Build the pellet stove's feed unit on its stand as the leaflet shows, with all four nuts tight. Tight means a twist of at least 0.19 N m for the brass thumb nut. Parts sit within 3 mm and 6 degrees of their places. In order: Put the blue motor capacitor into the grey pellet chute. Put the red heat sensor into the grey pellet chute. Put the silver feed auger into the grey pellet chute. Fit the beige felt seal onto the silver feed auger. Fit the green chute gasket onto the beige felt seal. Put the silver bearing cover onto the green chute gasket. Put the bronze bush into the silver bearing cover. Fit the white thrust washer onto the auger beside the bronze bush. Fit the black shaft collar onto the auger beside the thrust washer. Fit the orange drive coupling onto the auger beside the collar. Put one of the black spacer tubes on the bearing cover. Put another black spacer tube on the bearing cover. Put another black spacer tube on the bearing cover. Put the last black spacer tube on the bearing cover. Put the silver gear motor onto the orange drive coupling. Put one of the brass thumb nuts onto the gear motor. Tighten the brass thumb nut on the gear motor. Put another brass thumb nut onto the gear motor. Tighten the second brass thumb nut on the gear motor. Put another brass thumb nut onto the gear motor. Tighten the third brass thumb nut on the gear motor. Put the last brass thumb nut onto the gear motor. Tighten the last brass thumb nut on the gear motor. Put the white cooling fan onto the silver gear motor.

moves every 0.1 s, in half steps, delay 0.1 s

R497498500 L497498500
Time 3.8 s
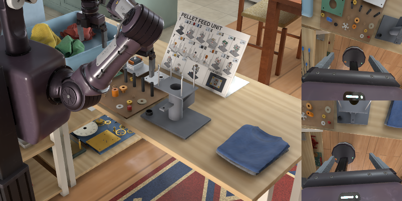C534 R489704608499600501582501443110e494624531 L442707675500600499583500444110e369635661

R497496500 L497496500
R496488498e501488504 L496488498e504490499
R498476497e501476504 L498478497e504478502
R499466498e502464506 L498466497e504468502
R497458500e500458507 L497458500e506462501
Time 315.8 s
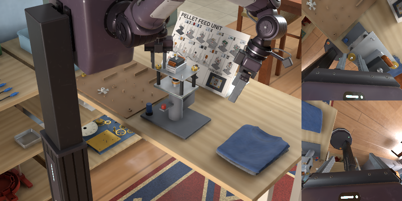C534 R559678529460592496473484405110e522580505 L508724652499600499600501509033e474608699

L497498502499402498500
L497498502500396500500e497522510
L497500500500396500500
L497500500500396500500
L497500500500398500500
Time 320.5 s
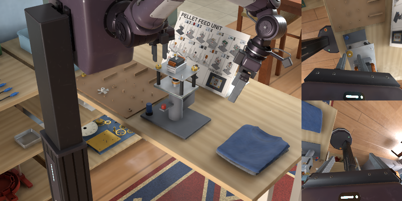C534 R558678529460592496473484405110e522580505 L511715657501600500583500556033e466606703

L515502571500426500500
L509506573500422500500
L503510572500422500500e473520520
L498514571500424500500e471518519
L493516572502424499500e470522520
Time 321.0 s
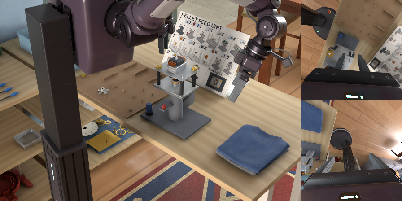C534 R559678529460592496473484405110e522580505 L515716676500600499525501597038e457611710

L486516572502424499500e467524519
L482516570500424500500e466522518
L479518570500424500500e465522516
L476518568500422500500
L472516566500422500500
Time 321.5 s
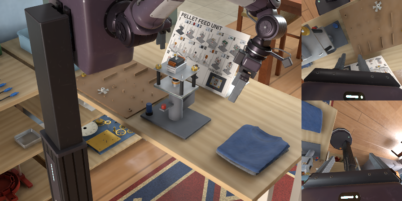C534 R559678529460592496473484405110e522580505 L511721695501600500454501589038e446617715

L469516563500424500500
L466518562500424500500
L464518562501424502500
L461518559501424502500
L458518558502424499500
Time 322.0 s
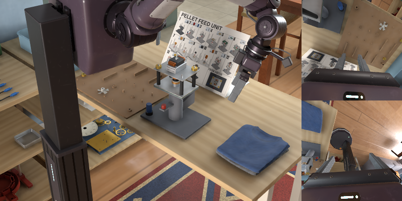C534 R558678529460592496473484405110e522580505 L503726713500600500406500534038e435624718

L456518558502422499500
L454518556500422500500
L453518554500424500500
L453518554500424500500
L452520553500424500500
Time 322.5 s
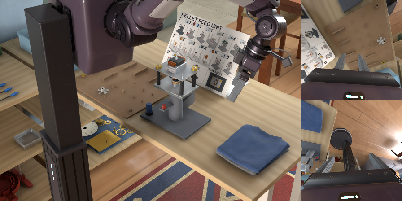C534 R558678529460592496473484405110e522580505 L491732729500600500408500462038e423630718

L451520551500424500500
L451520548501424502500
L451520548501422502500
L451522548500422500500
L451524548500424500500e490506497
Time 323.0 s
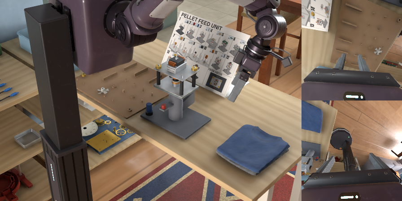C534 R558678529460592496473484405110e522580505 L477738743499600500458500409038e416634717

L451526548500424500500
L453528547502424499500
L454532546500424500500
L456534548500422500500
L460536547501422502500
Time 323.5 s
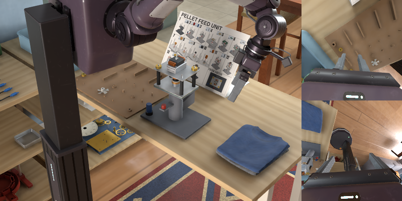C534 R558678529460592496473484405110e522580505 L464746757500600499530499405038e415637717

L463538545501426502500
L468536541502432499500
L473532535502440499500
L480528527500452500500e532522499
L491514514500474500500e526512501
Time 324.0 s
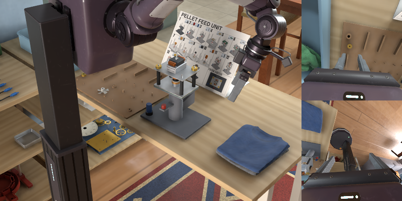C534 R558678530460592496473484405110e522580505 L456757768500600499581500442038e422644717

L498502504
hold
hold
hold
hold
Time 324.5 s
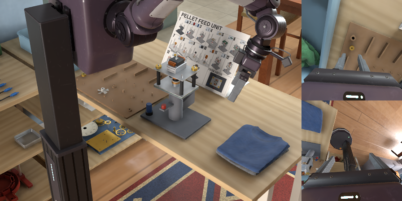C534 R558678529460592496473484405110e522580505 L455758770500600499585500447038e423645717

hold
L501496494500498500500
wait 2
L499498498
hold
R499504498 L499504498
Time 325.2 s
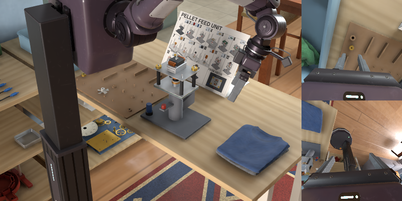C534 R558678529460592496473484405110e522580505 L455758769500600499586500448038e422644717

R499516498e505518504 L499516498e504518499
R498534497e502536503 L499532498e503536500
R498546497e504546502 L499544498e503546500
R499548498e506546501 L499546498e504548499
R499546498e507546502 L499544498e504546499
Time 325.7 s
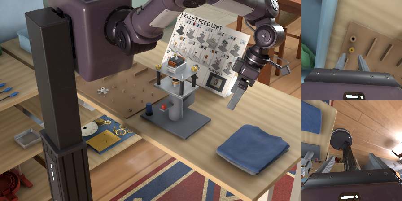C534 R558687529460592496473484405110e523590505 L455768770500600499586500448038e423654717

R498538497e504540505 L499536498e500542500
R498522497e501526504 L500520497e500526500
hold
hold
hold
